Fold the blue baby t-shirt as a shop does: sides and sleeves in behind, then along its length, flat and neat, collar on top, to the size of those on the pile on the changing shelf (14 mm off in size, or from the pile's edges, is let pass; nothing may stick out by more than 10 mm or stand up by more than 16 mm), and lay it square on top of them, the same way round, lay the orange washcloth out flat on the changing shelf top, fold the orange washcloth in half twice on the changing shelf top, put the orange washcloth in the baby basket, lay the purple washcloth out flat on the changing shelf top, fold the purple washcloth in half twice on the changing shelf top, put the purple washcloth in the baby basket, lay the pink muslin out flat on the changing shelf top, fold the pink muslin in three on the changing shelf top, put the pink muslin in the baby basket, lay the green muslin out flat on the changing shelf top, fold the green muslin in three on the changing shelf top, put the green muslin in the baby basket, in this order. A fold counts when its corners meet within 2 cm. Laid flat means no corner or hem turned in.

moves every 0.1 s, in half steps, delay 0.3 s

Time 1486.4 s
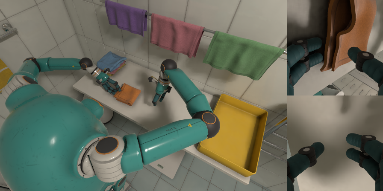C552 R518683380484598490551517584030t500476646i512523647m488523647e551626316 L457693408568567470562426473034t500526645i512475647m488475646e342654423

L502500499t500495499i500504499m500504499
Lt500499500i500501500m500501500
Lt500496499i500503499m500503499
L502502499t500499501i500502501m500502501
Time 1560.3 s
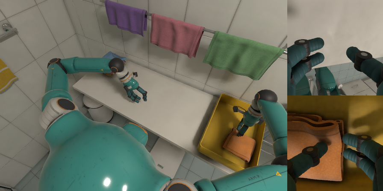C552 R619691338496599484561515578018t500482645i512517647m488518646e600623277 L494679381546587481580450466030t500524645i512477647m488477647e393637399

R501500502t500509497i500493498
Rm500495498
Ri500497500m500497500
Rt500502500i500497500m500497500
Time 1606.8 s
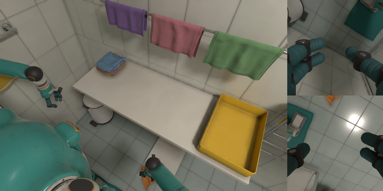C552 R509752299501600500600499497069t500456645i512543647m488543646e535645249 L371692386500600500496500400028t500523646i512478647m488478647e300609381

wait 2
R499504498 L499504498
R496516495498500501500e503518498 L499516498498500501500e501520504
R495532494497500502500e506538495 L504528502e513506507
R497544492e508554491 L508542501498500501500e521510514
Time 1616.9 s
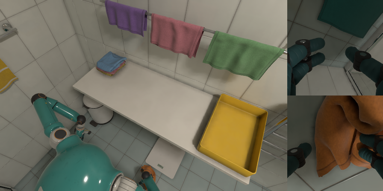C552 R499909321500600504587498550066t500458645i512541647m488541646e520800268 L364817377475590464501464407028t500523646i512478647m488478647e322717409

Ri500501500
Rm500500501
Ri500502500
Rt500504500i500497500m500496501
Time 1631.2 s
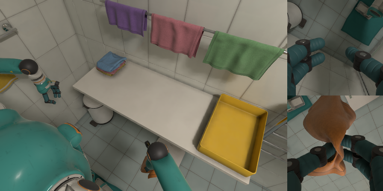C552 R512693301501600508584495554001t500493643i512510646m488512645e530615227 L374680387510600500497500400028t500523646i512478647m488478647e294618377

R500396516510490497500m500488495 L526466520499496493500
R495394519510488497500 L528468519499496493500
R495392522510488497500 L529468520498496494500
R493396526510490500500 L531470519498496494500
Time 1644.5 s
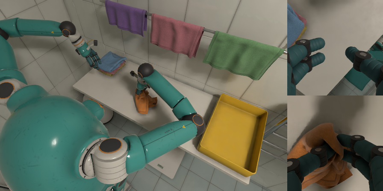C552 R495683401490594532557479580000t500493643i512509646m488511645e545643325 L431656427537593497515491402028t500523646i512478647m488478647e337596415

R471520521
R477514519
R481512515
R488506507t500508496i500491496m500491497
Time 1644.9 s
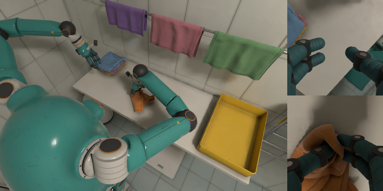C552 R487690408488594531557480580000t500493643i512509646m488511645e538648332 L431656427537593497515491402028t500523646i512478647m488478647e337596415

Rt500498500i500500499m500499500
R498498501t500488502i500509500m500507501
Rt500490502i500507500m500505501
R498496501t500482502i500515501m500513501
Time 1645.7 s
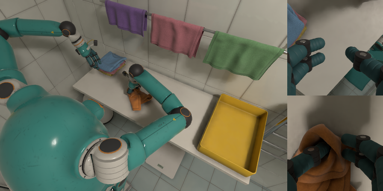C552 R483692411488594532557480580020t500481645i512518646m488518646e536648335 L431656427537593497515491402028t500523646i512478647m488478647e337596415

R507466492497506500500i500504500m500504500
R514448486497508500500t500499500
R518436481497508500500
R524442478497506500500
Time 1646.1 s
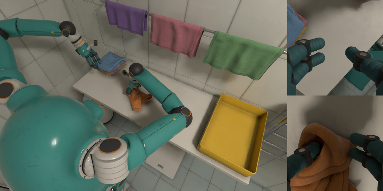C552 R483689410488594531557481580041t500470645i512528647m488528647e537647335 L431656427537593497515491402028t500523646i512478647m488478647e337596415

R527452479497506500500t500501500i500499500m500499500
R528468478497506500500
R528476478
R534484475497502500500t500504499i500497499m500496499
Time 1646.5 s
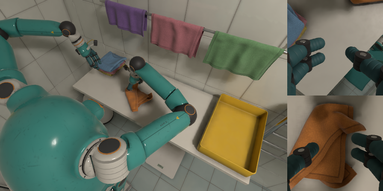C552 R488676406490595531562482576044t500469645i512530647m488530647e541639333 L431656427538593497515491402028t500523646i512478647m488478647e337596415

R538488474497502500500t500501500i500499500m500499500
R542488472498502501500t500504499i500497499m500497499
R545488469498502501500t500501500i500499500m500499500
R548490467497502500500t500503500i500498500m500497500
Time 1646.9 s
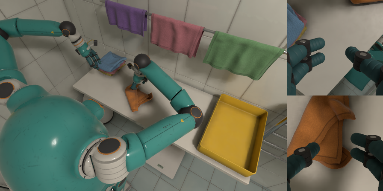C552 R493672401491595530564483575041t500471645i512528646m488528647e544637329 L431656427537593497515491402028t500523646i512478647m488478647e337596415

R551490464497502500500t500500501m500499501
R554490462498504501500t500503500i500497500m500497500
R557492459t500500501i500499500m500499500
R562494459497502500500
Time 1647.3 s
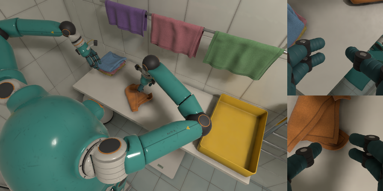C552 R504669394491596528565484574035t500474645i512526646m488526646e550634317 L431656427538593497515491402028t500523646i512478647m488478647e337596415

R565496456497502500500t500500501
R568496454497502500500t500501500i500499501
R569496452497502500500t500502499m500499500
R573498450498504501500i500498500
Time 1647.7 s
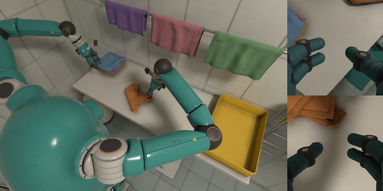C552 R515667386491596527567485573033t500474646i512525646m488524647e554633307 L431656427538593497515491402028t500523646i512478647m488478647e337596415

R571498451
R546500468m500499500
hold
hold
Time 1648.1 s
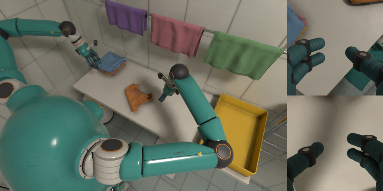C552 R530667375491596526568487572031t500476645i512524647m488524647e556630291 L431656427538593497515491402028t500523646i512478647m488478647e337596415

hold
hold
hold
L497498502
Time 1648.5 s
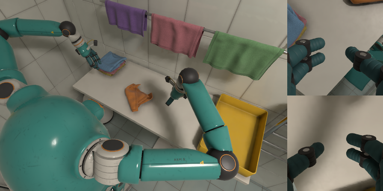C552 R536667371491596526569487571030t500476645i512523646m488523646e557629285 L431657427537593497515491402028t500523646i512478647m488478647e337596415

L492498506
L487498510503496500500
L484496512504494502500
L480494513505494503500
L477494516505494503500
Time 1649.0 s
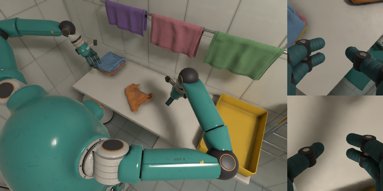C552 R536667371491596526569487571030t500476645i512523646m488523646e557629285 L430656428537593497515491402028t500523646i512478647m488478647e336596414

L474494518505494503500
L472492520507492502500e482496484
L469492519507490502500e479496481
L465492520506490501500e477500480
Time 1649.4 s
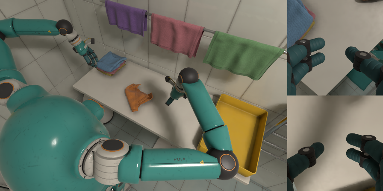C552 R536667371491596526569487571030t500476645i512523646m488523646e557629286 L425655431536593503520495402028t500523646i512478647m488478647e332596412

L463494521506490501500e475506482
L463492521506490501500e472506481
L462498520506488501500
L464500519503488500500
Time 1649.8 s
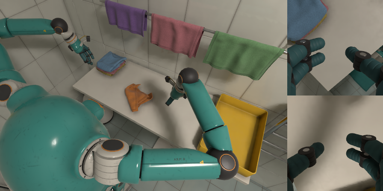C552 R536667371491596526569487571030t500476645i512523646m488523646e557629286 L419654436534593509527500404028t500523646i512478647m488478647e327596408

L467500516502490499500
L470502514503490498500e471528490
L472508510500490497500e473538496
L479510509499492496500e478542497
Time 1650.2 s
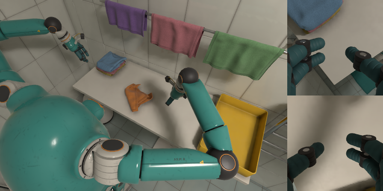C552 R535667371491596526569487571030t500476645i512523646m488523646e557629285 L412653440534593514534503406028t500523646i512478647m488478647e322598406

L485512507498494494500e480542498
L491522502495494494500e487546503
L502520499495496494500e491548507
L509518495495500494500e497548512
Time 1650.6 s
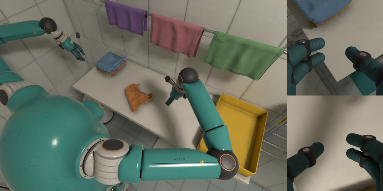C552 R536666371491596526569487571030t500476645i512523646m488523646e557629286 L406654442536592517540501408028t500523646i512478647m488478647e316607404

L517520492495502494500e502548516
L524522488495504494500e509546521
Re500502503 L533522487495506494500e516548523
L539518484496508495500e522548528
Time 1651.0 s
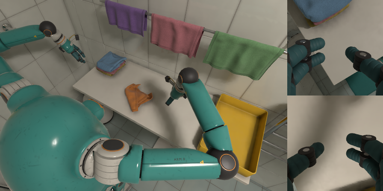C552 R536666371491596526569487571030t500476645i512523646m488523646e557629286 L407659442540591514542496409028t500523646i512478647m488478647e315617406

L543516481496510495500e525542528
L547518475495512497500e529538530
L550512473496514498500e533532532
L550512473499516498500
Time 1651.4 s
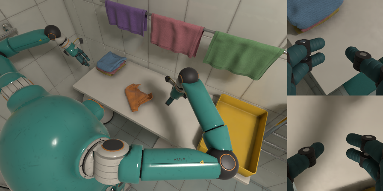C552 R536666371491596526569487571030t500476645i512523646m488523646e557629286 L413662439543590510537492408028t500523646i512478647m488478647e318625410

L552508472499516498500
L550506470499516498500e542518530
L546504471500516500500e544512529
L543504471501516502500e542508528
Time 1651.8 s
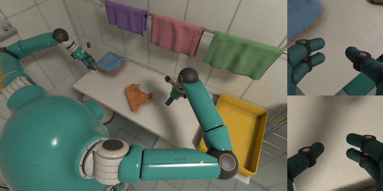C552 R536667371491596526569487571030t500476645i512523646m488523646e557629286 L424666433545589503528489404028t500523646i512478647m488478647e326632417

L540502470502514503500e544504526
L537500473504514502500e542500523
L534500475504514502500e537498521
L530500476502512503500e533498519
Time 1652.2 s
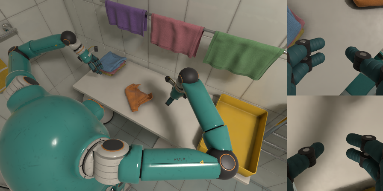C552 R535667371491596526569487571030t500476645i512523646m488523646e557629286 L435667425544590497514489402028t500523646i512478647m488478647e338635425

L524498478504510502500e530496515
L521500481504510502500e524496511
L516500485502508503500e523496510
L513498490501506502500e517496509
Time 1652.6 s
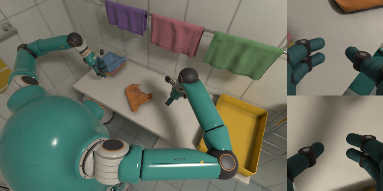C552 R536667371491596526569487571030t500476645i512523646m488523646e557629286 L442667420542591495505493400028t500523646i512478647m488478647e346634429

L509500493501504502500e512498506
L505500493e508498504
L503496498502502499500
hold
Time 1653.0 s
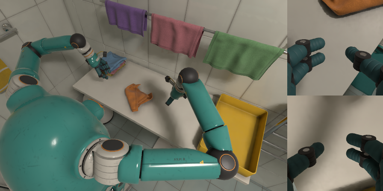C552 R536667371491596526569487571030t500476645i512523646m488523646e557629286 L445667417541591495500495400028t500523646i512478647m488478647e349634430

R500498500 L500500500
hold
hold
hold
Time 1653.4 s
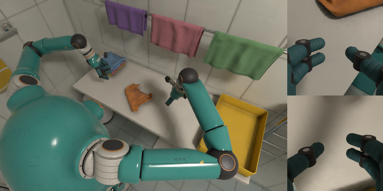C552 R535667371491596526569487571030t500476645i512523646m488523646e557629286 L446667416541591495499495400028t500523646i512478647m488478647e350634431

R487512518492498499500
R472524538486494501500
R461530551483490501500
R463530553483490501500
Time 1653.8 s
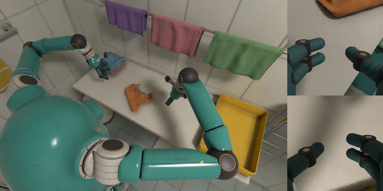C552 R535667372491597524568488572030t500476645i512523646m488523646e557630288 L446667416541591495499495400028t500523646i512478647m488478647e350634431

R463528553483492501500
R461528551484492502500
R461528554484492502500t500503499i500497499m500497499
R459530558483492501500t500499500i500501500m500500501
